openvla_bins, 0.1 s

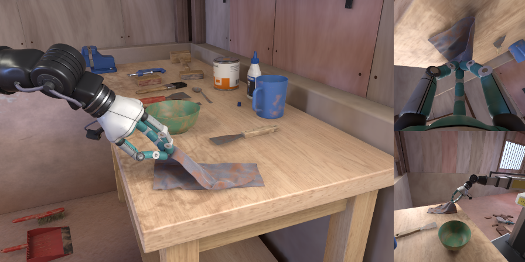R -69 38 672, 66 57 49, 47 -82 31, 2, tips 0 -9 148, 8 4 147, -7 5 148. Camera 378, -3 -92 -39

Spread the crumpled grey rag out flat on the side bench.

126 122 132 133 128 122 0 128 128 128 128 128 128 128 128 128
